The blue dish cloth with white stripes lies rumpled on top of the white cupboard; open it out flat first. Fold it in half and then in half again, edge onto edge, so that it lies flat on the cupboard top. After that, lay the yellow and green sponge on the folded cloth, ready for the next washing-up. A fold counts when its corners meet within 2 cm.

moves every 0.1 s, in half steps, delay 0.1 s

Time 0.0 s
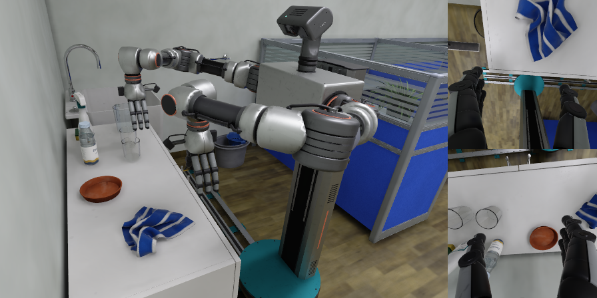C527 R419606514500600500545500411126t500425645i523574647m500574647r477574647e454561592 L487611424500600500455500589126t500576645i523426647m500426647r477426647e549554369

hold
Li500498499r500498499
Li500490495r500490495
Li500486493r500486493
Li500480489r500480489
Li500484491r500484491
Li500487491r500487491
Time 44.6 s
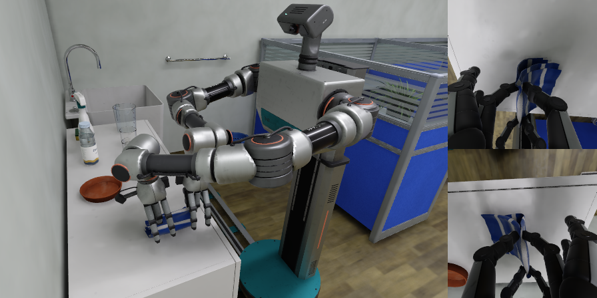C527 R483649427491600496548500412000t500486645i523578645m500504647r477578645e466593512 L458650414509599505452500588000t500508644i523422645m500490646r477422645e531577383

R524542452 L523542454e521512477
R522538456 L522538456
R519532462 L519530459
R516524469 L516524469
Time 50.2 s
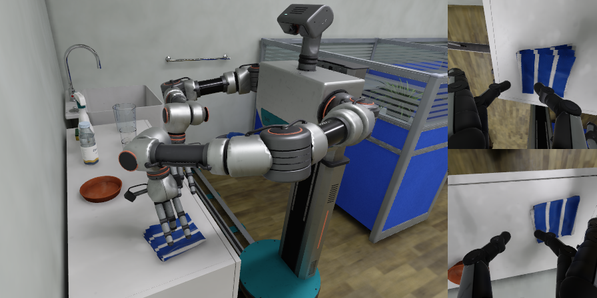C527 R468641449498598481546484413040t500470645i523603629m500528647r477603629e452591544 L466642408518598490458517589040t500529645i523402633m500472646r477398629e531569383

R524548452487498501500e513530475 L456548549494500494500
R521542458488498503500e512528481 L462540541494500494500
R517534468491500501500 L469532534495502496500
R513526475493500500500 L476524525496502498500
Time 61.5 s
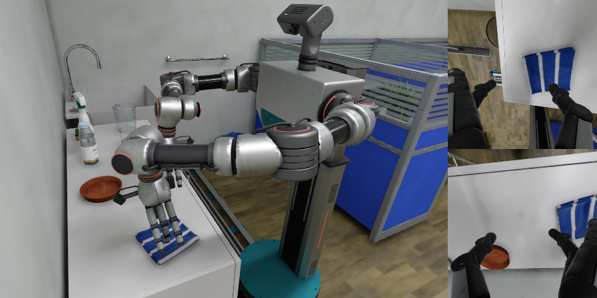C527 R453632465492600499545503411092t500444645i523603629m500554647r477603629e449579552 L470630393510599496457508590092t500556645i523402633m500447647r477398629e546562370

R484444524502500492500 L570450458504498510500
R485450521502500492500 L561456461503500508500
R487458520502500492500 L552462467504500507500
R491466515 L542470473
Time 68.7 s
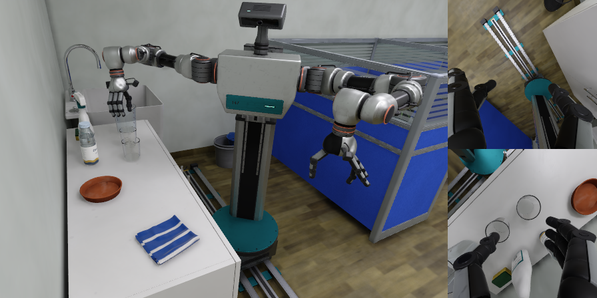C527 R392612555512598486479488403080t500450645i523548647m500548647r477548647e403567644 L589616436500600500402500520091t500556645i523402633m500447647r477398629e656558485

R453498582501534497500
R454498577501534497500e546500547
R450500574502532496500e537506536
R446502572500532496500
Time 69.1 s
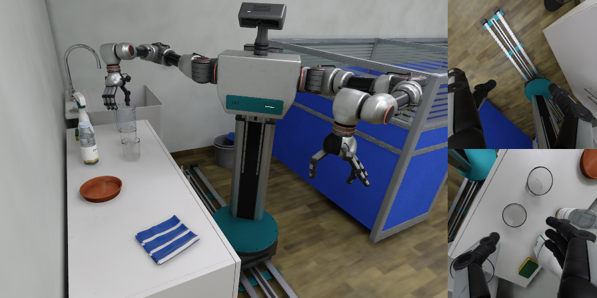C527 R380612576511598482451490413080t500450645i523548647m500548647r477548647e416567659 L589615436500600500402500520091t500556645i523402633m500447647r477398629e656558485

R438504575501530497500
R431506577501528497500
R424508574501528497500e509500506
R422510571501530497500e500502500
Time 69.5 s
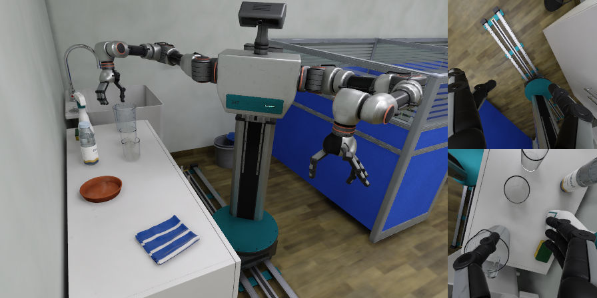C527 R367613591511597479435491425080t500450645i523548647m500548647r477548647e420566663 L589616436500600500402500520091t500556645i523402633m500447647r477398629e656558485

R422510568502532496500e495502496
R425510564502534496500
R428514555501534497500
R432516543502534499500
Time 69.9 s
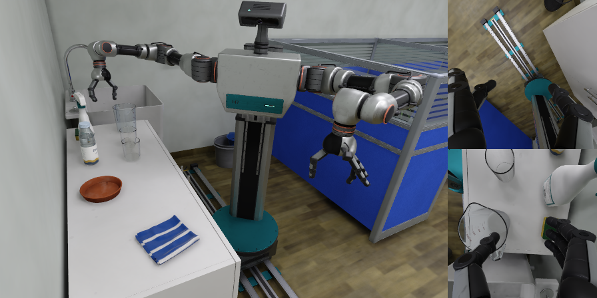C527 R350615606509597477418494444080t500450645i523548647m500548647r477548647e419567662 L589615436500600500402500520091t500556645i523402633m500447647r477398629e656558485

R430524528502524499500
R426538514503514501500
R424552492501506502500
R426560473e444524438
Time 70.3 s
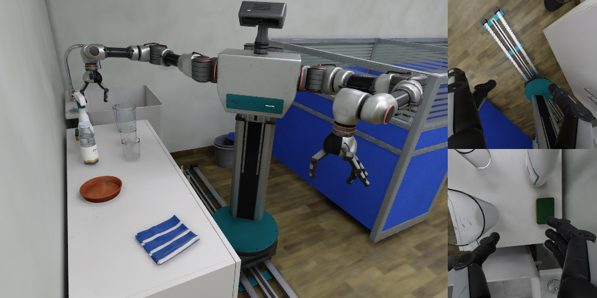C527 R334622611507597476410496458080t500450645i523548647m500548647r477548647e412567656 L589615436500600500402500520091t500556645i523402633m500447647r477398629e656558485

R437558464
R449550464
R459538469
R471530476
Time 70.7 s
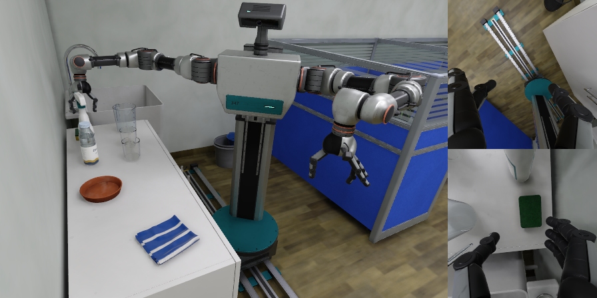C527 R321634605507597476410496458080t500450645i523548647m500548647r477548647e401572642 L589615436500600500402500520091t500556645i523402633m500447647r477398629e656558485

R483518485
hold
R499498498501500502500
hold
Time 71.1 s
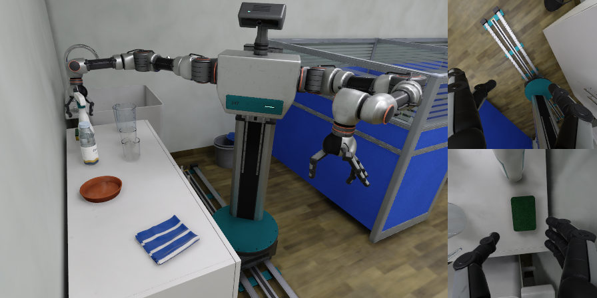C527 R318637602506597476410495457080t500450645i523548647m500548647r477548647e397573636 L589615436500600500402500520091t500556645i523402633m500447647r477398629e656558485

hold
hold
R501502497
hold
hold
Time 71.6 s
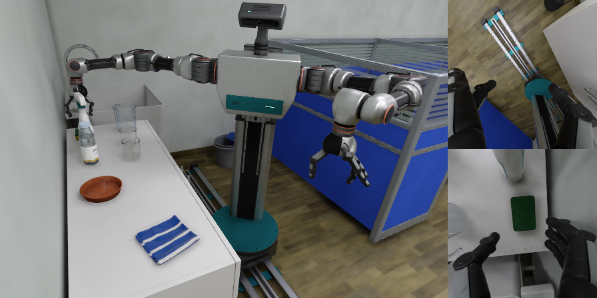C527 R318637602506597476410495457080t500450645i523548647m500548647r477548647e397573636 L589616436500600500402500520091t500556645i523402633m500447647r477398629e656558485

hold
R502528489
R505554478
R506564475
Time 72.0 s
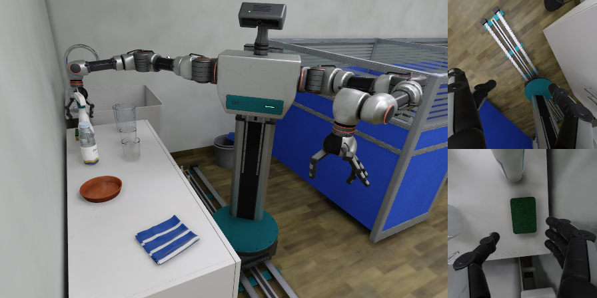C527 R318642600506597476410495457080t500450645i523548647m500548647r477548647e397573636 L589615436500600500402500520091t500556645i523402633m500447647r477398629e656558485

R505566478
R505560482
R505550485
R504540491
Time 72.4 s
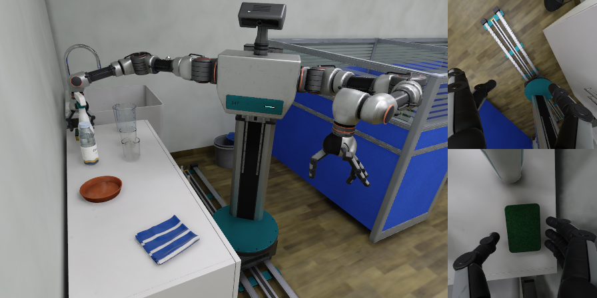C527 R320657595506597476410496457080t500450645i523548647m500548647r477548647e395576632 L589615436500600500402500520091t500556645i523402633m500447647r477398629e656558485

R501528494
R501514497
hold
hold
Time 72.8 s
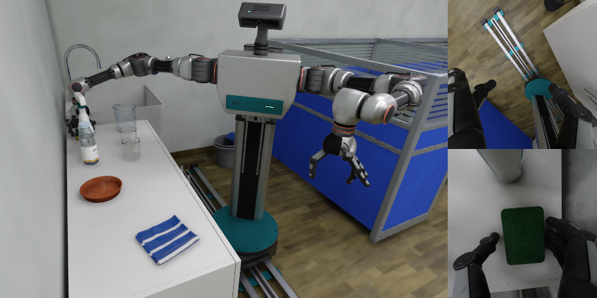C527 R320661594506597476410495457080t500450645i523548647m500548647r477548647e394577631 L589616436500600500402500520091t500556645i523402633m500447647r477398629e656558485

hold
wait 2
Rt500506500i500495500m500495500r500494500
Rt500512500i500489500m500489500r500489500
Rt500512500i500488500m500488500r500488500
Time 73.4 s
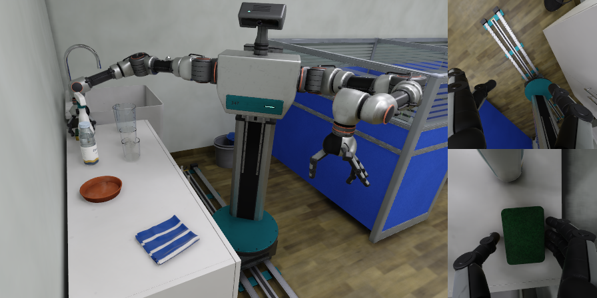C527 R320661595506597476410495457076t500452645i523546647m500546647r477546647e394576631 L589616436500600500402500520091t500556645i523402633m500447647r477398629e656558485

Ri500489500m500489500r500490500
Rt500504500i500495500m500495500r500495500
Rt500504500i500496500m500496500r500496500
Rt500505500
hold
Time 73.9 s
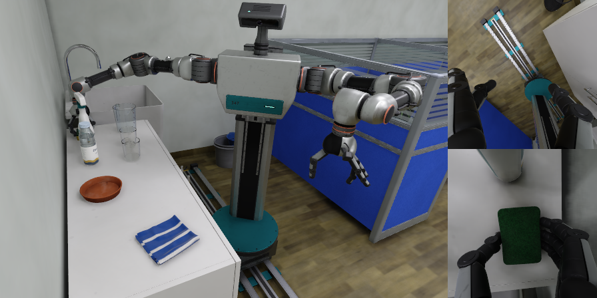C527 R320661595506597476410495457057t500461646i523536647m500536647r477535647e394576631 L589616436500600500402500520091t500556645i523402633m500447647r477398629e656558485

Rt500502500r500499500
Rt500506498i500496499m500496499r500496499
Rt500511498i500494499m500494499r500494499
Rt500512498i500493499m500493499r500493499
R500490500t500511498i500493499m500493499r500494499
R500470500t500510498m500493499r500494499
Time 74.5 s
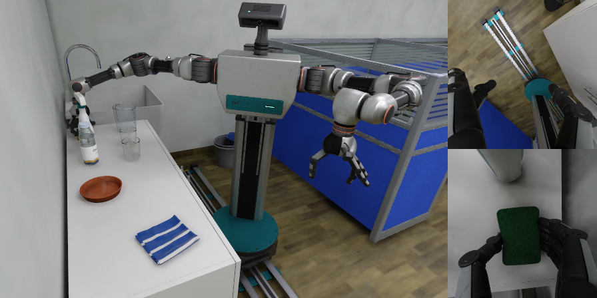C527 R320661595506597476410495457051t500464645i523533646m500533646r477533646e394576631 L589616436500600500402500520091t500556645i523402633m500447647r477398629e656558485

R500452500t500506499m500495500r500495500
R500444500t500504500i500497500r500496500e507494515
R500446500t500502500m500497500r500497500e510498515
R502456499t500502500i500498500r500498500
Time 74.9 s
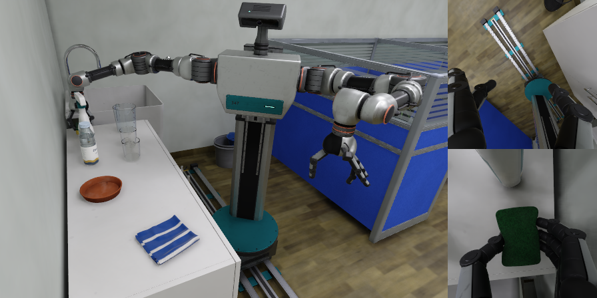C527 R320651595506597476410495457047t500467644i523531646m500531647r477530646e396575634 L589615436500600500402500520091t500556645i523402633m500447647r477398629e656558485

R500472500t500502500m500498500
R500488500t500502500r500499500
Rt500502500i500499500
Rm500498500
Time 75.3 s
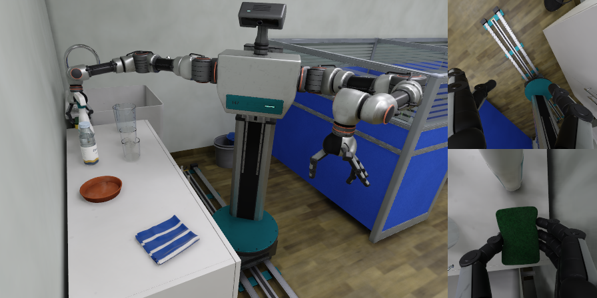C527 R320644595506597476410495457050t500464645i523531646m500531647r477531647e397574635 L589616436500600500402500520091t500556645i523402633m500447647r477398629e656558485

hold
R505486508t500503500
R518458524
R531436537
